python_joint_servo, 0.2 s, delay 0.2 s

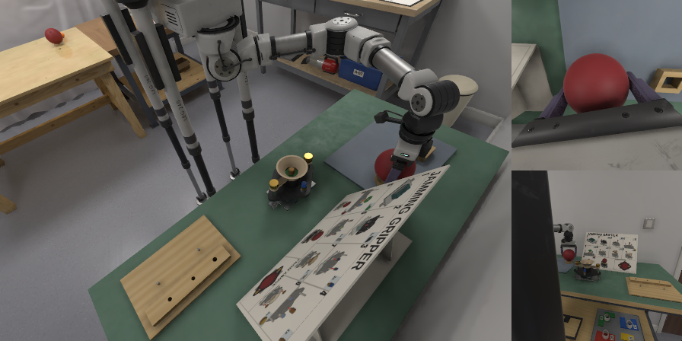R joints -56 94 90 86 86 91 136, 798 132 73, 0 1 -100, -25 97 1, 99. Torso joints 624. Base. Camera 887 -409 618, -51 38 -77, 67 73 -9
arm.servo_j([-0.978, 1.645, 1.568, 1.499, 1.506, 1.590, 2.369])
arm.gripper.move(0.099)
torso.move(0.624)
base.move(0.000, 0.000, 0.000)

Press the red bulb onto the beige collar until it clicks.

arm.servo_j([-0.982, 1.686, 1.530, 1.515, 1.466, 1.627, 2.354])
arm.gripper.move(0.090)
